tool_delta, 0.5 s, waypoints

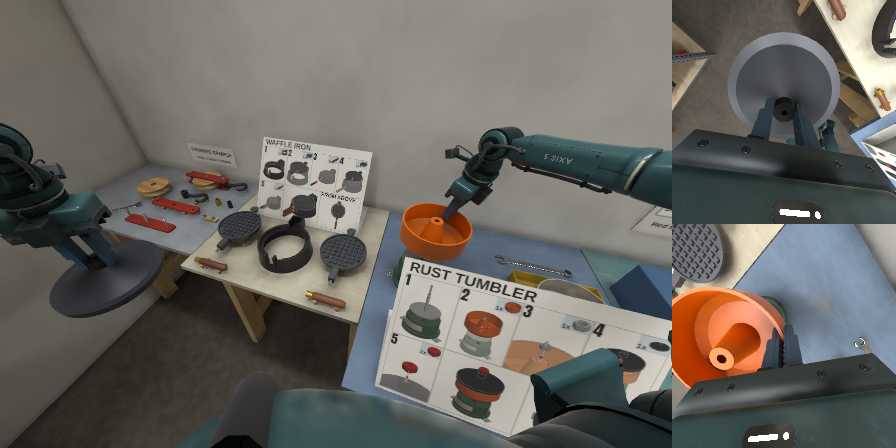R 298 400 501, -16 98 14, 76 3 65, 4. L -422 327 281, 0 100 1, 96 0 27, 27. Base. Head -16 41. Camera 616, 0 66 76, 100 0 0

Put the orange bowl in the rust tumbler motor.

R490501549501499499497 L500500500500500500474 B500500500 E500500
